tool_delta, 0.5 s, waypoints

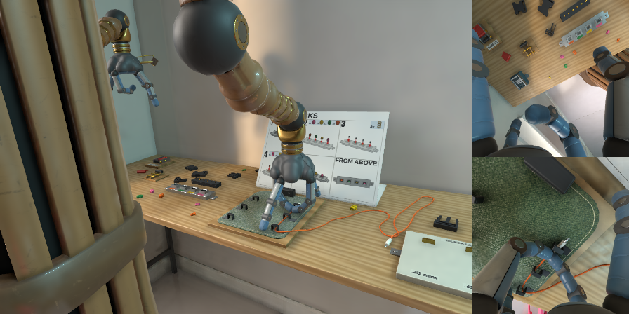R 139 402 795, 0 100 -1, 71 0 -71, 0, tips 0 -8 165, 134 0 166, 0 6 166, -137 0 165. L -400 75 1119, 0 100 0, 93 0 -36, 195, tips 0 110 179, 144 0 159, 0 -110 179, 26 0 114. Base. Camera 419, -2 27 96, 100 8 0

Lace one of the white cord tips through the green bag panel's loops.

R505498502500500499500t500504496i500500500m500494497r503500502 L501501500t500500500i502500499r500500500 B500500500
